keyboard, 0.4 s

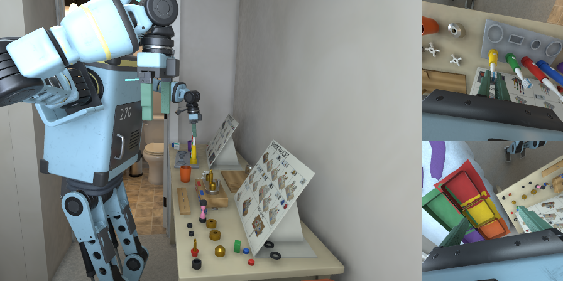R -115 85 645, 0 100 0, 15 0 99, 110. L -78 332 1596, 9 100 1, -7 0 100, 11. Base. Camera 1317, 1 22 98, 100 -4 0

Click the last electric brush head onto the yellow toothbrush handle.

L> r5 x11
